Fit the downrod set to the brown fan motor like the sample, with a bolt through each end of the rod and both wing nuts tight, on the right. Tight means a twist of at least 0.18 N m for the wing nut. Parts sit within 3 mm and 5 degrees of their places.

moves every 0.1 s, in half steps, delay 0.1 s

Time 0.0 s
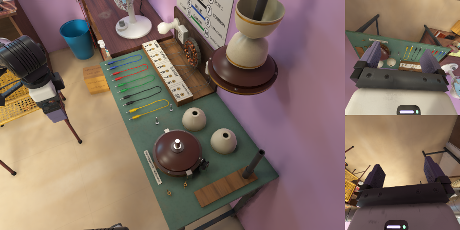C555 R473646256500600499544499410094e470635183 L414636352500600500458500591094e353626391

hold
R500496500 L500496500
R500484500e500484500 L500484500e500484500
R500470500e500468500 L500470500e500468500
R501456502e500456500 L500456500e500456500
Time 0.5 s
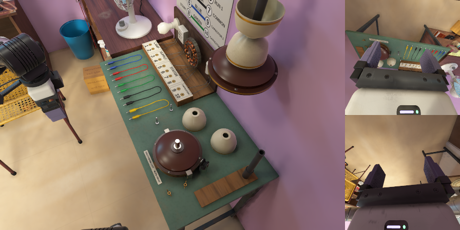C555 R473644256500600499544499410094e470634183 L413633352500600500458500591094e353625391

R500448500e499452503 L500448500e502452499
R500446500e499452503 L500446500e503452498
R500454500e501456502 L500454500e502458499
R500460500e500460500 L500460500e500460500
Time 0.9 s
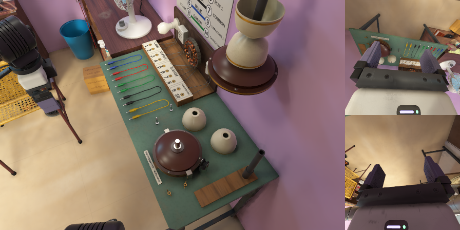C555 R473633256500600499544499410094e470624183 L414623352500600500458500591094e353615391

R500460500e500460500 L500460500e500460500
R500462500e500460500 L500462500e500460500
R500460500e500458500 L500460500e500458500
R500458500e500458500 L500458500e500458500
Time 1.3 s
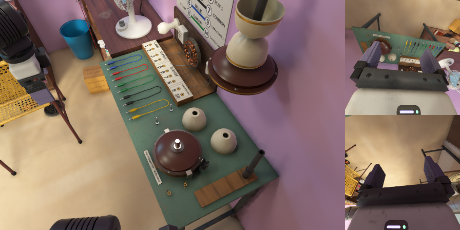C555 R473625256500600499544499410094e470616183 L414614352500600500458500591094e353607391

R500458500e500460500 L500460500e500460500
R500464500e500462500 L500464500e498462501
R500476500e501468497 L500476500e497468502
R500490500 L500490500
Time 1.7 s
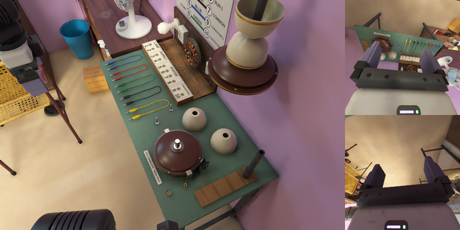C555 R473617256500600499544499410094e470607183 L414606352500600500458500591094e353598391

hold
L500500500
hold
hold
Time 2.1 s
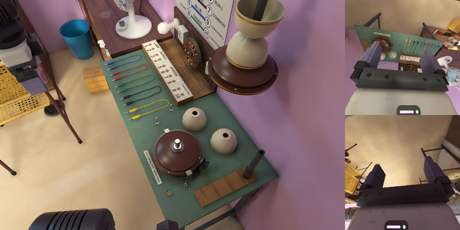C555 R473616256500600499544499410094e470605183 L414606352500600500458500591094e353596391

B501500500
B507500500
B519500500
B532500500
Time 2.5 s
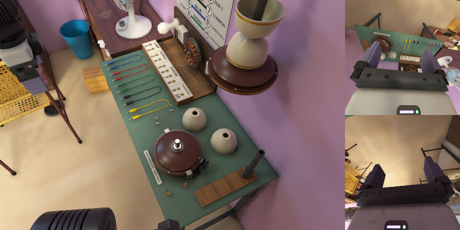C555 R474616257499600499544499410094e470605183 L415606352500600500458500591094e354596392

B544500500
B554500500
B561500500
B565500500
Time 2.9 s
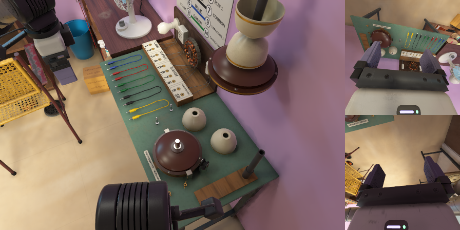C555 R491616265500600499544499410094e486605190 L432606361500600500458500591094e369596399

B566499500
B565499499
B561500499
B554501500
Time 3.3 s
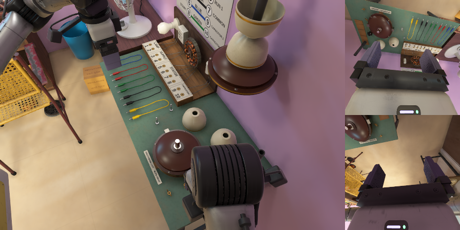C555 R517616276500600499544499410094e511605202 L458606372500600500458500591094e394596411

B545500500
B534499500
B520500500
hold
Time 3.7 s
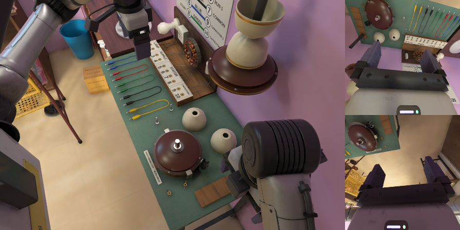C555 R533616284500600499544499410094e529605210 L474606380500600500458500591094e412596419

hold
hold
hold
hold
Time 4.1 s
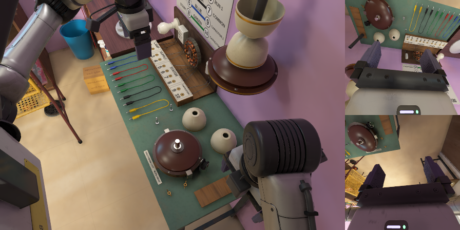C555 R533616284499600499544499410094e530605211 L474606380500600500458500591094e413596420

hold
hold
hold
hold
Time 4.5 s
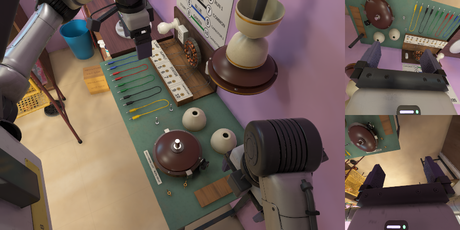C555 R533616284500600499544499410094e530605211 L474606380500600500458500591094e413596420

hold
hold
R487526529507494496460e500490500 L506514490489492504460e497500502
R474552558515488494460e500494507 L511528479476486507460e494498501
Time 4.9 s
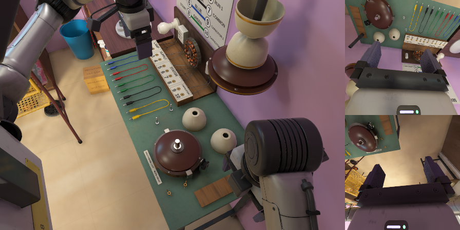C555 R533616285500600500544500410094e530605211 L474606380500600500457500590094e414596420

R465570574520484490460e503518521 L513536476470482508460e489496502
R464576580523482491500 L515536475468480510500e492504502
R463576583522482489500 L515534475467478511460e499516503
R463574583522482489500 L517536474468478512460e502526503
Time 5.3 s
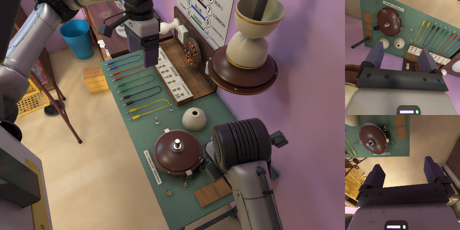C555 R526631300505599514554509416094e531608215 L477613375495597478445516582078e412596420

R460572582519482489460 L517534474468480512460
R459572580519482489460 L517532474469480514465
R458572578517484485460 L515526475470480516500
R457574579514486485464 L517524474471482517500
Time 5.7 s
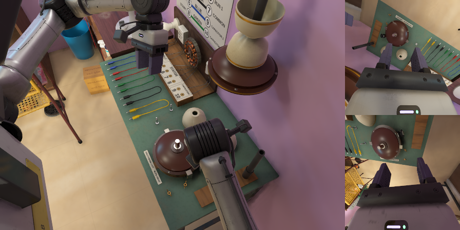C555 R518646317511596528565514426059e531618225 L481620369491589455431527567042e413602421

R454572579511486484500 L518522475470482520500
R451570578510488482500 L519520477471482522500e519536496
R449568579509488480500e481534574 L517518478471484522500
R447568578509488480500e476534577 L516516476472484524500
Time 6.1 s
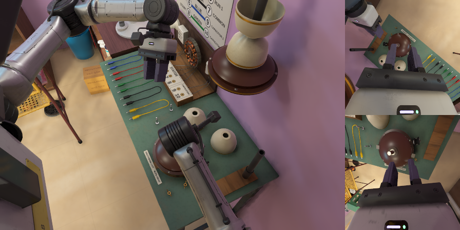C555 R508661333519591536573511433028e529628239 L485625364486575436419528552030e416608420

R448566580510488482500e472538575 L519514477472484524500
R449568579510488485500e468544575 L519518477472484524500
R449566579510488485500e464542573 L519518477472484524500
R449564579512486486500e459540568 L519518477472484524500
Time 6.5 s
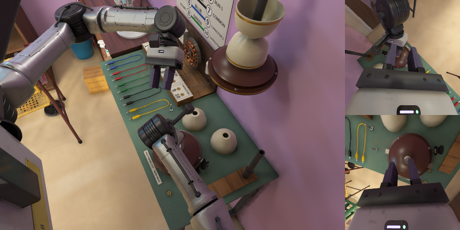C555 R498675350526586544580506440028e523636255 L488628359482558420410523536030e420614419

R447566583512486486500e454542567 L519522477472484524500
R449564582512486486500e448542566 L519528477472486524500
R449562582512486488500e445540563 L519536477472486524500e508552490
R450560581512486488500e444536562 L519544477472486524500e505572485
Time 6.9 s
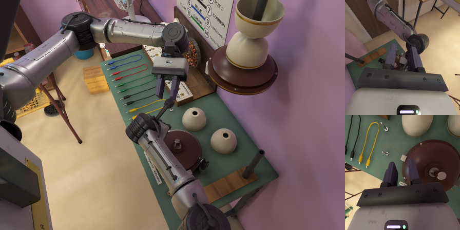C555 R487689367530579553586502449028e513644269 L492633354483537409403512523030e422621418

R455556573512488488500e444534554 L517550478475488520500e503584482
R463546559511490491500e451528543 L512548481477490516500e501582478
R476528538506494494500 L509534488486494511500e499560482
R489516521502496496500 L506520494492496507500e500536488
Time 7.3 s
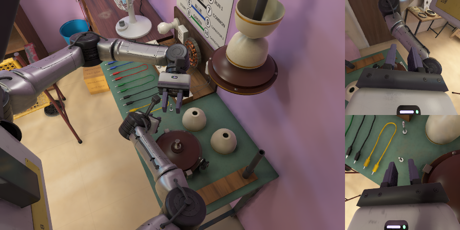C555 R478699381530573561590500456028e502651280 L496643350487518402401502514030e423637414

L503506498
hold
hold
R500500500
hold
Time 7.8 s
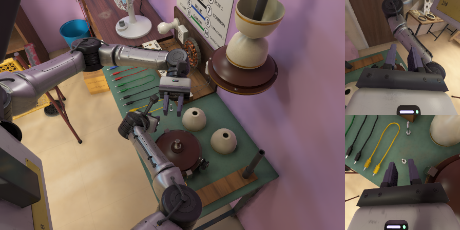C555 R477700382531572562590499457028e500652282 L496644350488516402401500512030e423642413

hold
R505514509
R510530517
R510532520501500502500
R508524516
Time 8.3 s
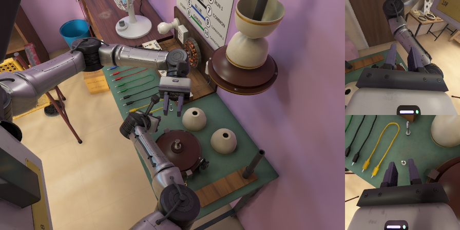C555 R478703384531572562590499457028e498653283 L496644350488516402401500512030e423641413

R509520515
R509520515
R505514513
R502510508
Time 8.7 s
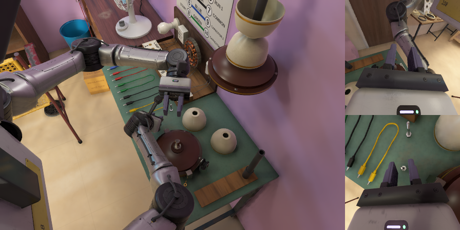C555 R480708388530572562590500457028e495655285 L496644350488516402401500512030e423641413

hold
R501502502
hold
hold
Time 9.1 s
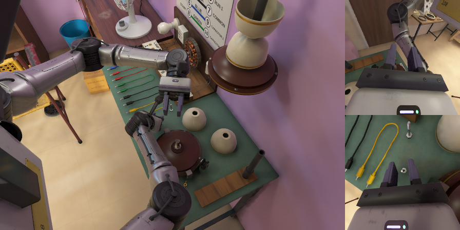C555 R481710389530572562590500457028e494656286 L496644350488516402401500512030e423641413

hold
hold
R500500500500500500472
hold
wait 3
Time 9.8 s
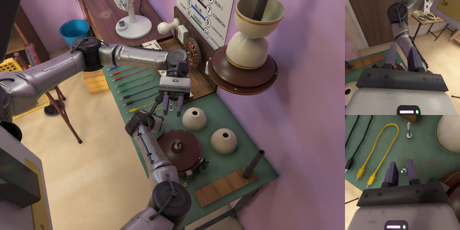C555 R481709389530572562590500457020e494656286 L496644350488516402401500512030e423641413

hold
hold
hold
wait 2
R500478500 L500500500499502491500
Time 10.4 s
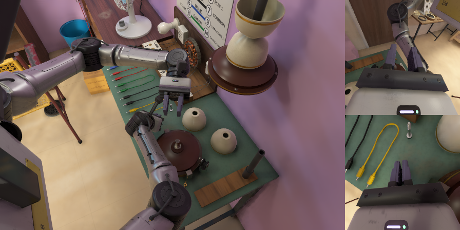C555 R481710389530572562590500457005e494656286 L496644350488516402401500512030e423641413

R501458497502500499500e518476499 L498500501498502485500
R503450489509500499500 L500500500498504480500
R507456480516502500500 L501500502497504479500
R510456466525502499500 L502500499497504479500
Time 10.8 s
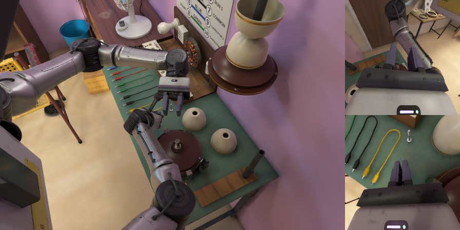C555 R481702388530570564590500457005e497652284 L496644350488516402401509514030e422642412

R513450455534504498500 L500500500498502480500
R514448452538504498500 L500500500498502480500
R515450454538504498500e530528429 L500502500497502483500
R513452455540502497500e522530431 L500500500498502489500
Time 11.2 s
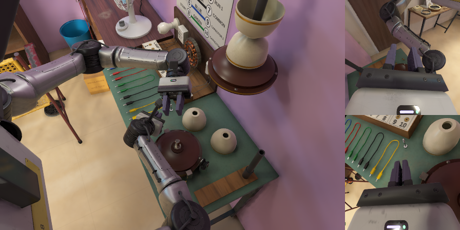C555 R483692380532555577589509456005e505657272 L496644350488516402404524516030e422644412

R514454457540502497500e515534431 L500500500499502494500
R515458459538504498500
R513460460539504500500
R512462462541504499500
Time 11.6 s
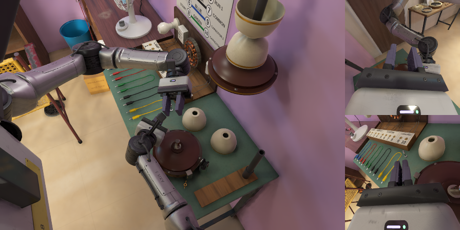C555 R486683371535531588589520458005e508663258 L496645350488516402406530517030e422645411

R512464462540504497500e485544444
R515466463538504498500e483540447
R514466466539504500500e479540452
R514466466539504500500e473540455
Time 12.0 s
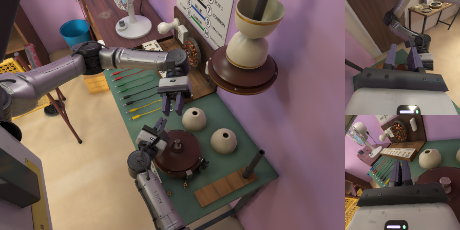C555 R489675363537505593588531463005e506672246 L496645350488516402406530517030e422645411

R513466464541504499500e473538458
R512466462539504500500
R513466460538504498500
R510462459538504498500
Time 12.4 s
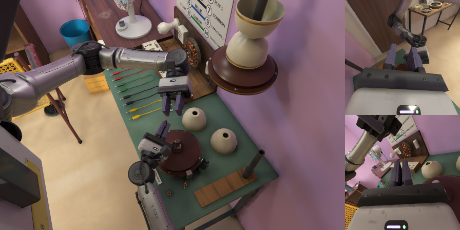C555 R492667355540479589587541471005e501679237 L496645350488516402406530517030e423645411

R510462459540504497500e487514478
R508458455541502499500
R511454452540502497500
R510450447538504498500
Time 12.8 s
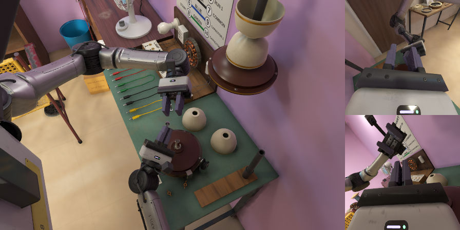C555 R494659346541455579586547481005e498683232 L496644350488516402406530517030e423645411

R506448448537504496500
R505452457533502497500
R506462471527502498500
R505472492518502499500
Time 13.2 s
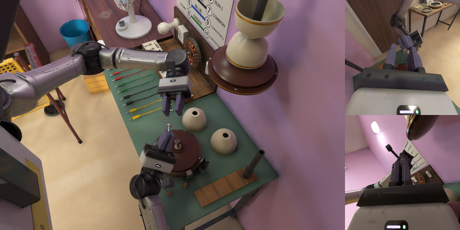C555 R495649336542435564587548492005e498683228 L496645350488516402406530517030e423645411

R504480511512500500500
R504486519
R502494515
R502500508
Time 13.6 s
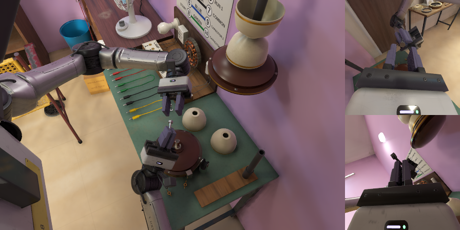C555 R496644337542429557587549497005e498683232 L496645350488516402406530517030e423645411

hold
hold
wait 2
L500500488
L497502476
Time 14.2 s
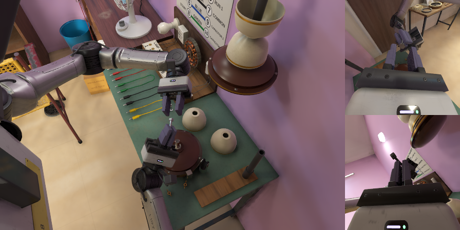C555 R497644338542429557587549496005e498683232 L496645350488516402406530517030e423645411

L498504473
L498504480
L499502487
L499502491
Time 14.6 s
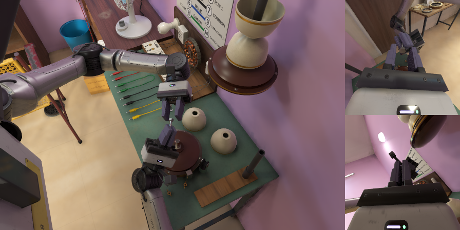C555 R497644337542430557587549496005e498683232 L496645345488516402406530517030e423646411

hold
hold
hold
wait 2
L500500500502498499470
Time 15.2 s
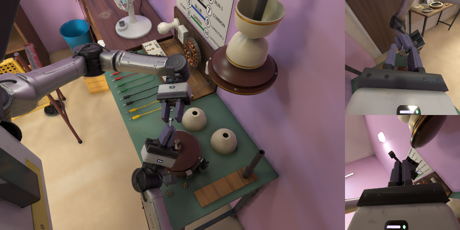C555 R497644338542430557587549496005e498683232 L496645344488516402406530517030e423646410

hold
L500500500500500500500
hold
hold
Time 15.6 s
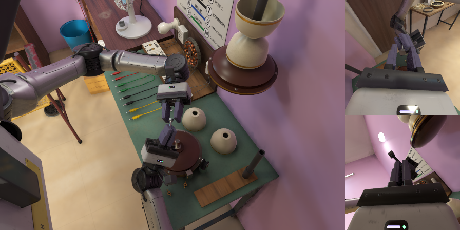C555 R497644338542430557587549496005e498683232 L496645344488516402406530516022e423646411

hold
hold
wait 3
R498500501500500500521
hold
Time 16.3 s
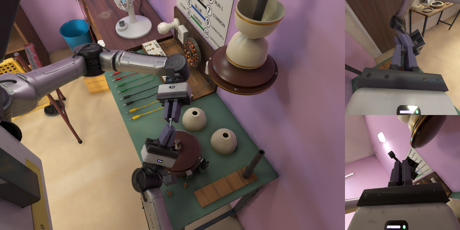C555 R497644337542430557587549496005e498683232 L496645344488516402406530516012e423646410

hold
hold
hold
hold
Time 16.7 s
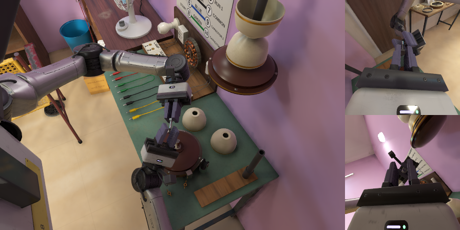C555 R497644338542430557587549496026e497683233 L496645344488516402406530516012e423646410

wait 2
R498502478500500500524e507496480
R498506457 L499500503
R507510456494502501500 L501500518
R522510471486502504500 L503506536498496501500
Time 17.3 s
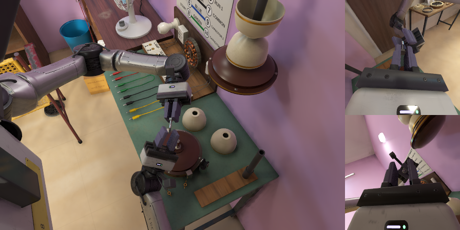C555 R496644334542430557587549496026e498682228 L496645345488516402406530516012e423646411

R542510484476504507500 L499530545494486506500
R557512490469504511500 L493558544490476511500
R561514489463504513500e525472457 L491578536488472512500
R559514490463504513500e530464461 L489586532488470514500e439550495
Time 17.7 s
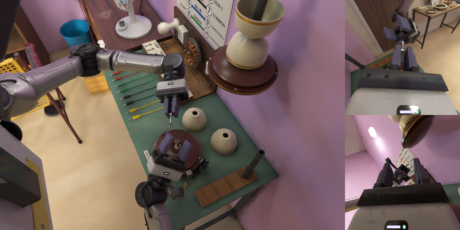C555 R504647329547442566584552486050e501680219 L495651353497512401404527506012e417649412

R560514495463506513500e533462469 L491590531490470518500e440552489
R556514497463506513500 L490592534491470520500e441554484
R550514498463504513500 L490588534491470517500e445550482
R547512497463504513500 L492586533490468515500e446552476
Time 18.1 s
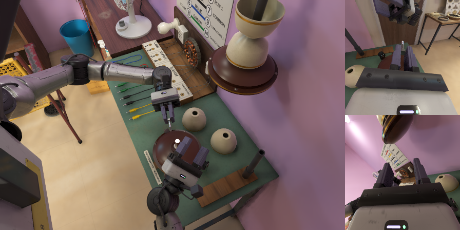C555 R516650328554465577579553469050e507672212 L493670359517505402402515484012e405659410

R547512497464504514500 L494578529492470514500e451548473
R546512498463504515500 L494566522493474511500e461546470
R542510500463502515500 L501546506493480509500e476534475
R539510500463502513500 L507528491496488505500
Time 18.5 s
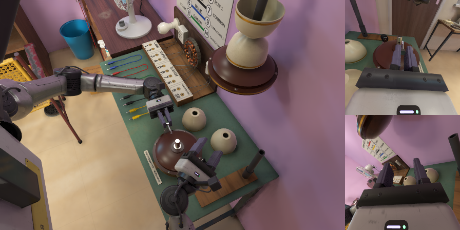C555 R526652327558492581573550453050e516661210 L491686365537502407407504463012e395669404

R538510498463504513500 L508512486499494503500
R538510498463504515500 L507504489
R539510500463502515500
R539510500464502514500
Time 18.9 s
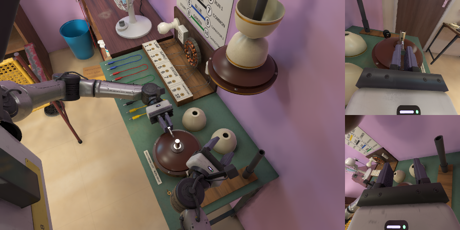C555 R534655327559519579567542439050e523647211 L493690363543501410410501457012e394672402

R541512499463502513500e526428520
R544512499463504513500
R547512500462504514500
R548512502463502515500
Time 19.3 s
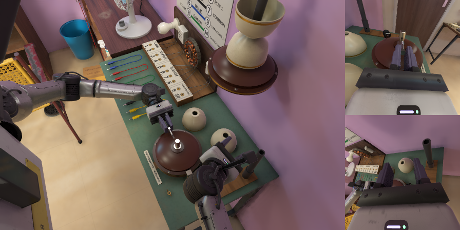C555 R543657327558544569563531428050e528633214 L493690363543501410410501457012e394672402

R549512501464502514500
R551514500463502513500
R551514500463502513500
R551512500463502513500
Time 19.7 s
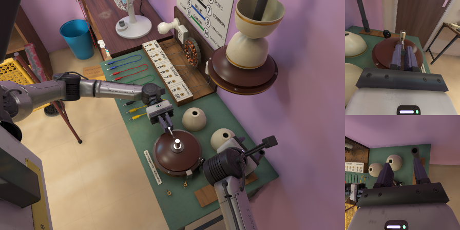C555 R554660327553566553559516421050e530622221 L493690363543501410410501457012e394672402

R545510501468502512500e503464547
R538510501473502509500
R525506499482502506500
R512504497490502503500
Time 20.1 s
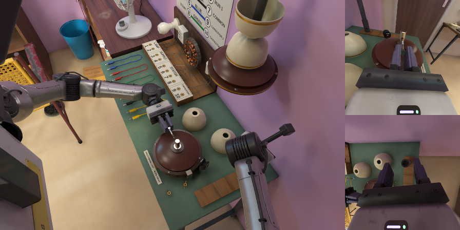C555 R563662327548580536558502418050e531615230 L493690363543501410410501457012e394673402

hold
hold
hold
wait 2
R504520502
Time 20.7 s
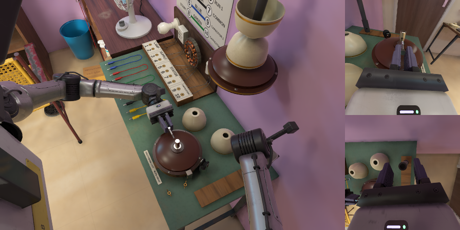C555 R565663327547582532557499418050e531615232 L493690363543501410410501457012e394673402

R506540506500498500500
R507550508
R507544508
R508532505
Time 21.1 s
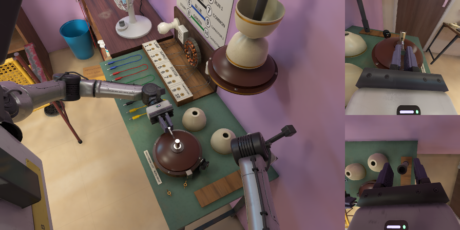C555 R566669328547582532558499418050e531619233 L493690363543501410410501457012e394673402

R507520503
R503510501
hold
hold
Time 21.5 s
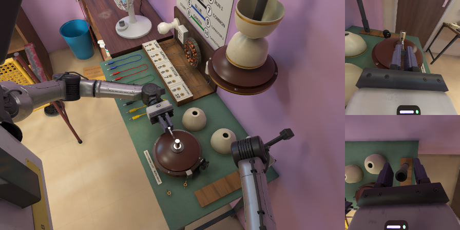C555 R567674329547582532558499418050e530622235 L493690363543501410410501457012e394673402

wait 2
R500498500500500500460
R500498500500500500460
R500500500500500500460
hold
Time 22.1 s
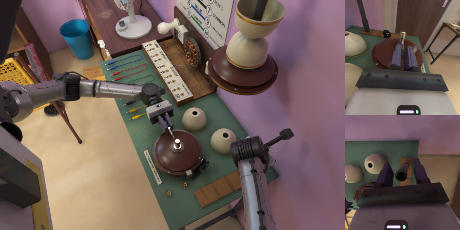C555 R567674329547582532558499418050e530622235 L493690363543501410410501457012e394673402

R500500500500500500460
R500500500500500500461
hold
hold
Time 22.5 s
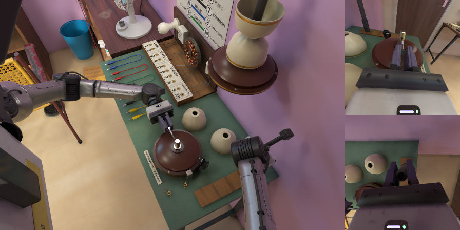C555 R567674329547582532558499418021e530622235 L493690363543501410410501457012e394673402

hold
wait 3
R500480500e502482503
R498458501
R487446505500504500500
